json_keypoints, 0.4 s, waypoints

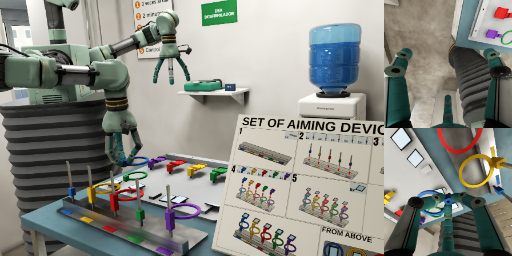R 298 -440 126, 0 8 -100, -98 18 2, 14, tips 0 -15 146, 13 7 146, -14 8 146. L 448 63 307, 0 0 -100, 0 -100 0, 142, tips 0 82 147, 71 -41 147, -71 -41 147. Base. Camera 455 -1375 407, 4 98 -21, 100 -6 -6
{"right": {"points": [298.3, -449.3, 245.5, 314.8, -442.8, 125.6, 281.1, -436.5, 126.2], "thumb": [0.0, -15.0, 145.9], "index": [12.7, 7.3, 145.6], "middle": [-13.6, 7.9, 146.0]}, "left": {"points": [448.4, 63.3, 427.2, 448.2, -17.6, 307.0, 448.1, 144.5, 307.3], "thumb": [0.0, 82.0, 146.6], "index": [71.1, -41.0, 146.5], "middle": [-71.1, -41.0, 146.5]}, "base": [0.0, 0.0, 0.000]}

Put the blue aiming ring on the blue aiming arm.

{"right": {"points": [201.8, -475.3, 287.1, 212.1, -466.3, 167.5, 192.3, -462.4, 167.7], "thumb": [0.0, -8.0, 142.9], "index": [5.9, 3.3, 141.7], "middle": [-5.7, 1.6, 142.0]}, "left": {"points": [448.6, 63.5, 427.0, 448.5, -17.3, 306.8, 448.3, 144.8, 307.2]}, "base": [0.1, 0.1, 0.000]}
